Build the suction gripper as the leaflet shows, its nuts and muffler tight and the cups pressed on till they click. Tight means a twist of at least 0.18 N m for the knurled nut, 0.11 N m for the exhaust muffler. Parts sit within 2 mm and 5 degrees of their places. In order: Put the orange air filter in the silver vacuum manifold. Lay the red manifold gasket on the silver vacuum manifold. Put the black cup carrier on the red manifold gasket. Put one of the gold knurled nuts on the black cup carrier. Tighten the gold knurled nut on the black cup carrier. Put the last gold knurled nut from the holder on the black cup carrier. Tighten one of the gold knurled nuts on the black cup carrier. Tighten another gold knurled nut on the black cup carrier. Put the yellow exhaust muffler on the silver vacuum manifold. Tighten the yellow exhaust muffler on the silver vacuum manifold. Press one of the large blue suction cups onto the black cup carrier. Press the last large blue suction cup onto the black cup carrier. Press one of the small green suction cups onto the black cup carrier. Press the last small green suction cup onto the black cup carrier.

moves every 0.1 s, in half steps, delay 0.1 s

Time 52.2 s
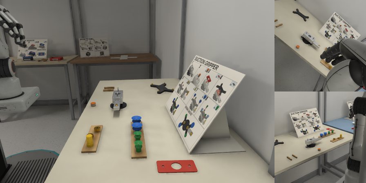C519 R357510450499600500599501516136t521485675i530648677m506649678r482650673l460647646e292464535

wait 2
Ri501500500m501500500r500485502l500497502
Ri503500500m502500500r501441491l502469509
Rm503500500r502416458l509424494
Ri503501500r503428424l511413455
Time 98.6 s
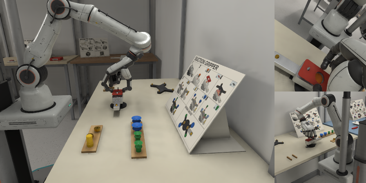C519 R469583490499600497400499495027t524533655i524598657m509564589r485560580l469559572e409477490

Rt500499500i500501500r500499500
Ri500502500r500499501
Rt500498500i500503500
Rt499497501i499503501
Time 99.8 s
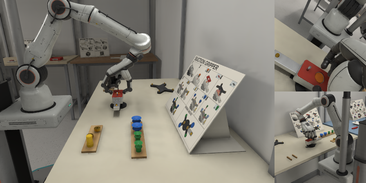C519 R469584491500600497400499495031t523530656i523602659m509562604r486557590l470556583e410477490

Rr500500503l500500501
R499496498
R499488498
R499474498
R497456499
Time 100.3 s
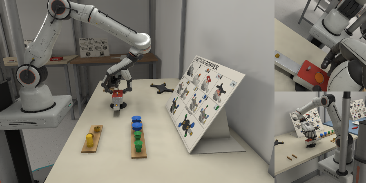C519 R469582490500600497400500495031t523530656i523602659m509562605r486557593l470555584e409476490

R497444499
R497436499
R499450498
R499476498
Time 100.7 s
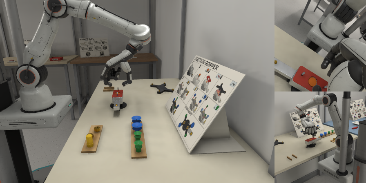C519 R469571491500600498400500495031t523530656i523602659m509562605r486557593l470555584e405474489

hold
hold
hold
hold
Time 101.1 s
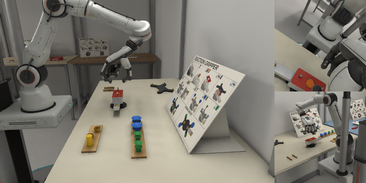C519 R469568490500600497400500495031t523530656i523602659m509562605r486557593l470555584e405474489

hold
hold
R498498497
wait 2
R497500499
hold
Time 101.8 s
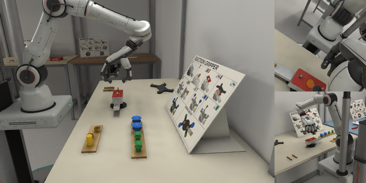C519 R469568490500600497400499495031t523530656i523602659m509562605r486557593l470555584e405474489

Rt500497505i500505507m500499507
Rt501485515i502520517m498506532
Rt503468520i504535519m498539562
Rt499462514i505534511m500575563
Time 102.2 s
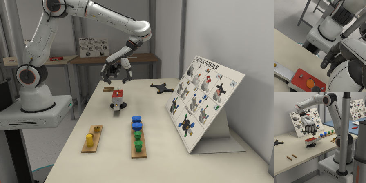C519 R469569490500600497400499495038t523526663i523610667m508561616r486557593l470555584e405474489

Rt498470504i507520503m502571539
Rt497485498i507511498m501546510
Rm501522500
Rt499498499
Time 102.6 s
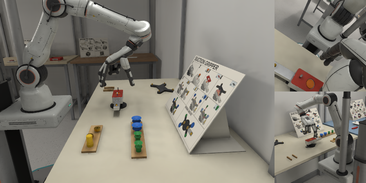C519 R469569490500600497400499495134t522486676i531645678m509638679r486557593l470555584e405474489

hold
R503498505500492500500t500502501i501500500m500499500
R519498521500470500500
R535498539500446500500t500506502i500498500m500497500
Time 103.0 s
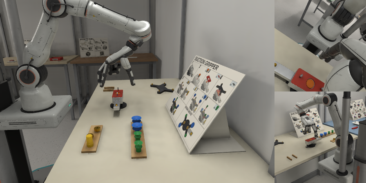C519 R470568491500600497400499493136t521485675i533645678m509648678r486557593l470555584e405474490

R546500549500432500500t500505501i500498500m500496500
R549502554499426498500t500506501i500499499m500496500
R549504554499426498500t500504500i500503498m500495500
R550506555501424497500t500503500i500502498m500495500
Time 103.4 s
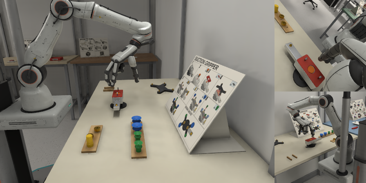C519 R479569500500600498415499448127t522492677i533636681m509644678r486557593l470555584e409477498

R551510552502424499500t500503500i500499498m500495500
R551510552502424499500t500503500i501512497m500495500
R551510552501426497500t500503500m500495500
R551510552502426496500t500506500m500495500
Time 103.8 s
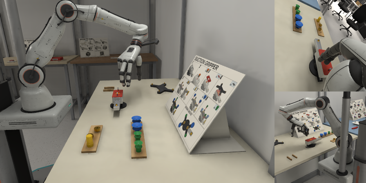C519 R491571513500600499457499410120t522496677i533637680m509638678r486557593l470555584e410479506

R550510551503426498500t500508500m500495500
R552508551503424498500t499506500m500492500
R552510554502424496500m500495500
R551510552502424496500t500505500m500495500
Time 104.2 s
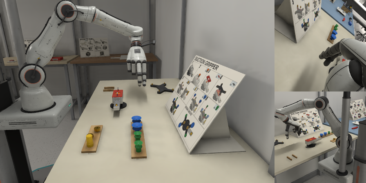C519 R503574525499600500513500401113t522504677i534646678m509631678r486557593l470555584e407479509

R551510552502424496500t500508500m500495500
R552508551503426498500t500509500m500491500
R551508552503426498500t500507500m500495500
R551508550503426498500t500508500m500495500
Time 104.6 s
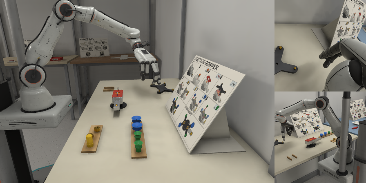C519 R516577539498600499570501429100t521512677i534646678m509621678r486557593l470555584e405478510

R551508550505426497500m500495500
R550510548505426497500t500503500
R546508546505432497500m500495500
R541506542505440497500t500504500m500495500
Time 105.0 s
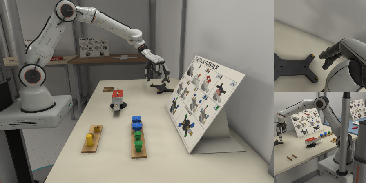C519 R526580549497600498596502472092t521518677i534646678m509616678r486557593l470555584e408479509

R537502535505448497500t500506500m500495500
R531502527505456497500m500495500
R525502522505466497500t500498499i500499500m500498499
R518500512505478497500i499500500m500499500
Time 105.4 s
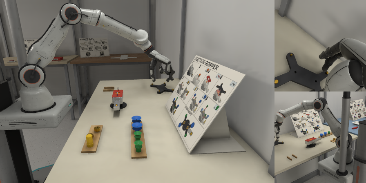C519 R534581558498600498599502513084t522523677i534646678m509611678r486557594l470555584e414483508

R508496504505488497500t500501500i500496500m500499500
R502496499t500502500i500493499
hold
Rt500502500
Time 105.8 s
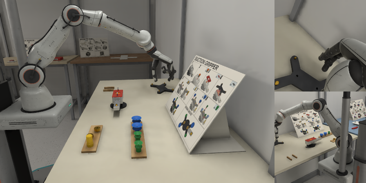C519 R537582560499600499597501524080t522522677i533639680m509609678r486557594l470555584e415484508

Ri500495499
Ri500489500
Ri500489500
R497510499i500489500
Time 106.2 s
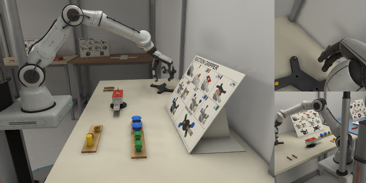C519 R537582560500600500597500524074t522524677i533630678m509609678r486557594l470555584e415484508

R497530502i500489500
R496546505i500489500
R496548505500502500500i500489500
R498542504t500505499i500500499m500497499r500500499l501500499
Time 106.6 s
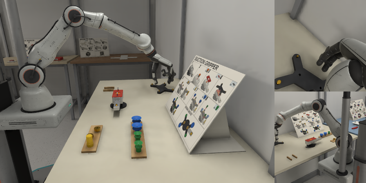C519 R536588561499600500597501524066t522524677i533615678m509609678r486557594l470555584e417486509

R498534501500500500500t500501500i500498500m500499500r500500501l501500500
R497522499t500501500i500498500m500499500r500501500
R496508498t500505500i500493500m500497500r500501498l500500498
Rt500499500i500497500m500501500r499500500l500500501
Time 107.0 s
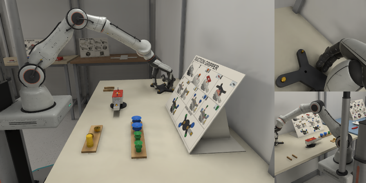C519 R537596562499600499597501523062t522526676i533611678m509607678r486557594l470555584e419488510

Rt500498500r500500501l500500501
Rt500503500i500496500m500496500
Ri500495500m500495500
hold
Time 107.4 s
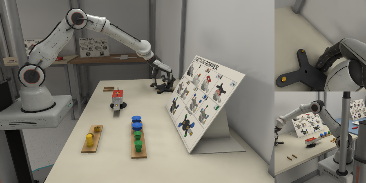C519 R536596562499600500597501523059t522527676i533607678m509607678r486557594l470555585e419488510

Rt500504500i500495500m500496500
Rt500504500i500495500m500496500
Rt500504500m500495500
Rt500501500i500499500m501500500
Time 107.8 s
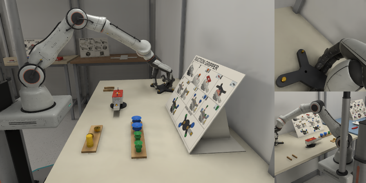C519 R536596562499600500597501523050t522529677i533601678m509601678r486557594l470555585e419488510

Rt500508499i500497499m500498499r500500498l500500498
R498500497t501515497i500494499m500495498r500500496l501500496
R498498497t501520496i499492498m499492497r500500496
R499494498r500500496l501501496
R498486497t501519496i499490498m500490497r500500496l501501496
